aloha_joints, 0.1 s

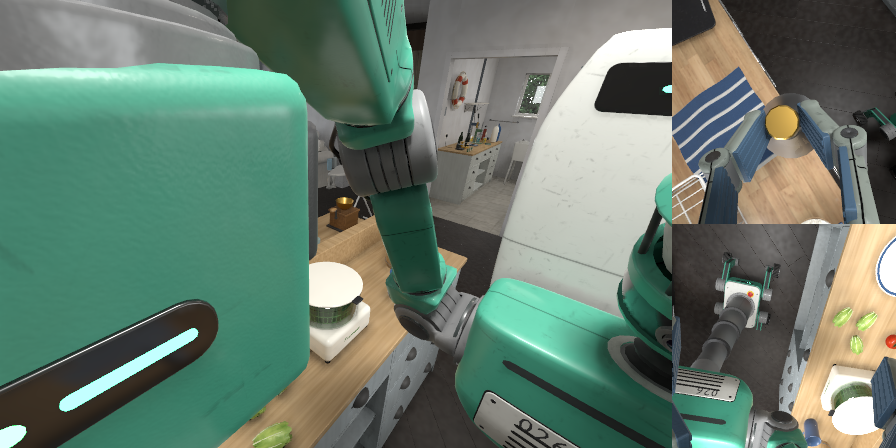R joints 157 8 35 54 -20 -110 24, 473 -204 672, 0 0 -100, 0 -100 0, 116. L joints 161 -2 -72 115 58 -75 64, 331 567 455, 55 -21 -81, -36 -93 0, 23. Torso joints 480. Base. Camera 473 -142 804, -68 -59 -44, -67 74 3
[2.807, -0.042, -1.259, 2.015, 1.014, -1.304, 1.110, 0.19, 2.747, 0.136, 0.609, 0.936, -0.350, -1.923, 0.413, 1.00, 0.480, 0.000, 0.000, 0.000]

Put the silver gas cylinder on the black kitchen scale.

[2.812, -0.045, -1.264, 2.016, 1.011, -1.308, 1.110, 0.00, 2.753, 0.139, 0.609, 0.944, -0.349, -1.920, 0.415, 1.00, 0.481, 0.063, 0.004, 0.000]
